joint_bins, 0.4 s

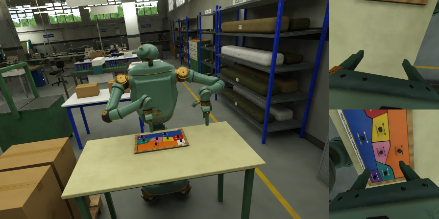R joints 58 25 -68 124 113 -136 49, 334 -63 117, 0 7 -100, 100 -2 0, 82. L joints 38 70 -41 127 112 -117 -12, 353 334 125, 1 1 -100, -99 17 0, 110. Torso joints 368. Base. Camera 1559 -68 768, -92 9 -39, 13 99 -9

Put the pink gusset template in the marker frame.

125 162 162 149 147 139 103 255 128 128 128 128 128 128 128 255 128 128 128 128
